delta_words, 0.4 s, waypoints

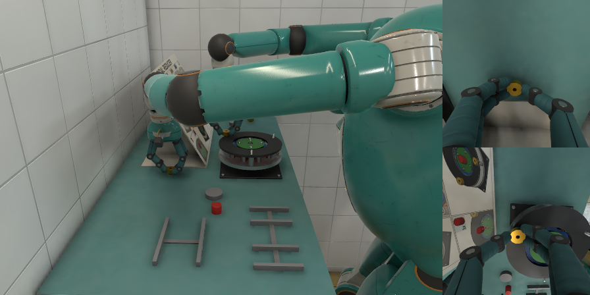R 11 357 965, 5 100 -1, 100 -5 6, 15, tips 0 -16 144, 12 15 146, -12 17 146. L -145 434 872, 5 100 9, -99 4 11, 15, tips 0 16 144, 12 -16 145, -12 -17 146. Base. Camera 452, 0 39 92, 100 0 0

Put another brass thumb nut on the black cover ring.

R right 2 down 1 away 3 cw 54 close 15t500517492i500487495m500483494 L up 1 cw 1 close 15t500482492i500513494m500514494 B500500500
